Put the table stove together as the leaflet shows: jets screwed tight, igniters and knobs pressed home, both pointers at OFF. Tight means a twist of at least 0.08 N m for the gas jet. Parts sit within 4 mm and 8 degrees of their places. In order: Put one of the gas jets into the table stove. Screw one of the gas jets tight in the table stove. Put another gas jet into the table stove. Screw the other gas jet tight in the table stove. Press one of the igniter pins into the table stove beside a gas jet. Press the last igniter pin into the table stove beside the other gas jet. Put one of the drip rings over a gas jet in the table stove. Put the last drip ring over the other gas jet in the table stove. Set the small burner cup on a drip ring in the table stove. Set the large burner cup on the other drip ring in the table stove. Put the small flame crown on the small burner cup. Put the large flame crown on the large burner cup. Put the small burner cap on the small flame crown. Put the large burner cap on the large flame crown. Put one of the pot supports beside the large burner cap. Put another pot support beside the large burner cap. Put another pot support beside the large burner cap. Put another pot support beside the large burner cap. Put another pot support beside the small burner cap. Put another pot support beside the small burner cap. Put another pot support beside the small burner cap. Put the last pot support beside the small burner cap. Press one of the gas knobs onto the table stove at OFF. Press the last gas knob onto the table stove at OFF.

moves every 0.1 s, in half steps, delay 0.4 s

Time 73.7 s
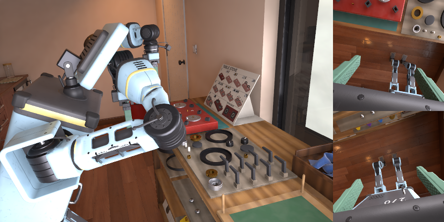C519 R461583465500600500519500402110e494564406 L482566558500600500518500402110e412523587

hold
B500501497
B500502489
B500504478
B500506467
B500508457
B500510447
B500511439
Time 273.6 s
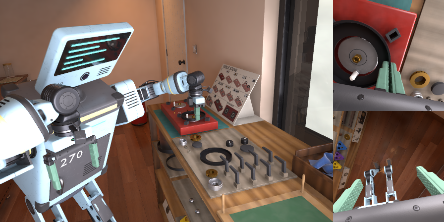C519 R433593401500600500439500421110e379561350 L532625568500600500523500403003e470592607

L500502500
L500504500
L500504500
L502504499
L502504499
L500504500
L500504500
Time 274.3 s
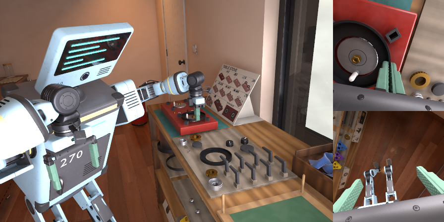C519 R433593401500600500439500421110e379561350 L532626568500600500523500403003e470592607

L499504498
L499504498
L499504498
L500506500
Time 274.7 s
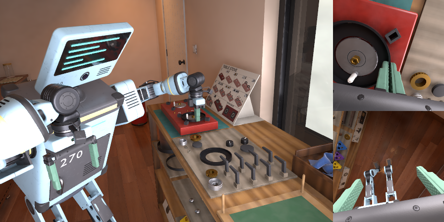C519 R433593401500600500439500421110e379561350 L533627568500600500523500403003e470593607

hold
L501504502
L501504502
hold
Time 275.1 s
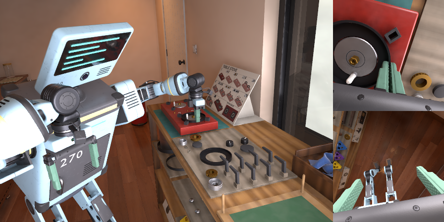C519 R433593401500600500439500421110e379561350 L532628567500600500523500403003e469593607

L500500500
hold
hold
hold
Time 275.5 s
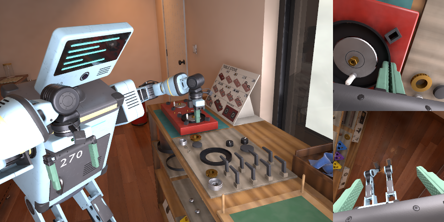C519 R433593401500600500439500421110e379561350 L532628568501600500523500403003e469593607

hold
hold
L500500500500500500516
hold
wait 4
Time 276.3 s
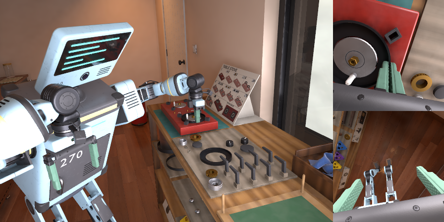C519 R433593401500600500439500421110e379561350 L532628568501600500523500403010e469593607

L500488500
L502472499
L502452493499502503500
L499444479499506503500
L500458451500514500500
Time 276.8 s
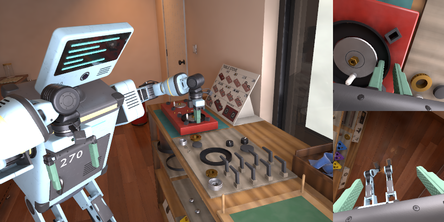C519 R433593401500600500439500421110e379561350 L532628568501600500523500403019e469593607

L501480425500520500500
L503494414500524500500
L503500412500526500500
L502504410500526500500
